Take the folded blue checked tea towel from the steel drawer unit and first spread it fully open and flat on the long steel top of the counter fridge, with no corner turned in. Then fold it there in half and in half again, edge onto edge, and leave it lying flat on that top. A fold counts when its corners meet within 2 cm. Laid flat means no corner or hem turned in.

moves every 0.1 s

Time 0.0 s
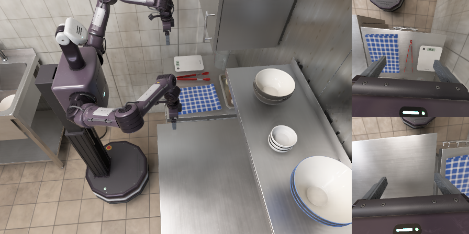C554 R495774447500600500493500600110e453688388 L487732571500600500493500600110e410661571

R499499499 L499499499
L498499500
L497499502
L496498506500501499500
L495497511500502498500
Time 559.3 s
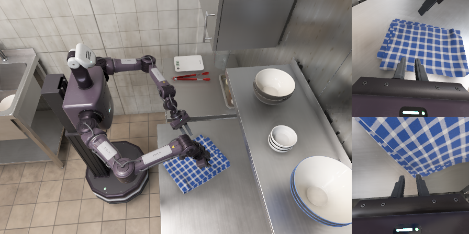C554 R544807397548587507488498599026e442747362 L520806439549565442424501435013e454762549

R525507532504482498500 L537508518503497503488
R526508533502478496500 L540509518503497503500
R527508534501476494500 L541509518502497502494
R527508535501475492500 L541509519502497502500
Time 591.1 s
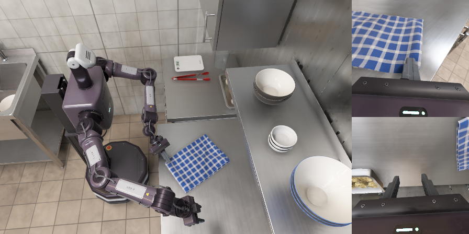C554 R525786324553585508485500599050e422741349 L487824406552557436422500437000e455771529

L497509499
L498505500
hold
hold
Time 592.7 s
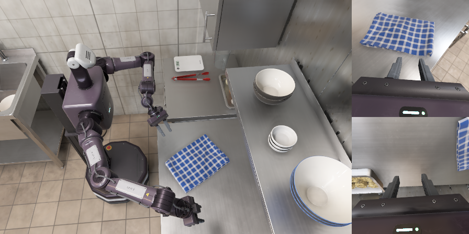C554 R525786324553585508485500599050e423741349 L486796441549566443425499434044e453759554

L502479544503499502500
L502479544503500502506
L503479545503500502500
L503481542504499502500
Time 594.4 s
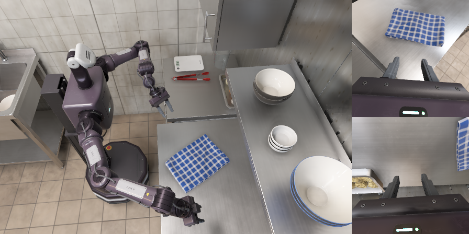C554 R525786324553585508485500599050e423741349 L488785465547571448426500433050e444751572

done
